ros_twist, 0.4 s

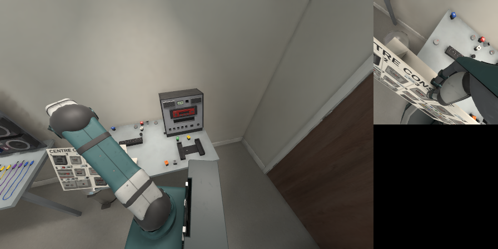R 543 -285 293, -9 59 -80, 12 -79 -60, 0, tips 16 41 124, 22 52 125, 5 54 125. Base. Head -86 45. Camera -54 91 902, 4 -71 -70, -100 -6 0

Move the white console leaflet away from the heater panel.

twist: {linear: {x: 0.004, y: -0.018, z: -0.072}, angular: {x: 0.00, y: 0.00, z: -0.02}}
gripper: {position: 0.000}
thumb: {thumb_x: 0.003, thumb_y: 0.000, thumb_z: 0.000}
index: {index_x: 0.000, index_y: 0.000, index_z: 0.000}
middle: {middle_x: -0.001, middle_y: -0.003, middle_z: -0.002}
cmd_vel: {linear: {x: 0.000, y: 0.000}, angular: {z: 0.000}}
head: {pan: 0.00, tilt: 0.00}
